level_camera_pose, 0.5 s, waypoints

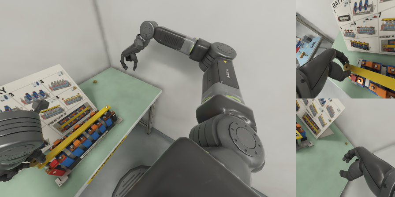R -93 318 528, 0 100 0, -97 0 23, 33, tips 15 23 124, 24 71 126, 6 71 125, -10 40 66, -21 39 60. L -354 394 65, -1 100 -3, 98 1 21, 21, tips 15 -28 124, 24 -63 125, 7 -64 125, -10 -43 56, -22 -42 51. Base. Head -42 45. Camera 531, 3 74 67, 100 -4 0
R477580382500600500403500523033t500500500i500500500m500500500r500500500l500500500 L411598266499600497598501521021t500500500i500500500m500500500r500500500l500500500 B500500500 E500500

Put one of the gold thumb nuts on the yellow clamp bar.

R477579382500600500403500523033i501501500r500500499l501501500 L411597267499600494598502521006t506467486i497517493m499517493l501501501 E501500
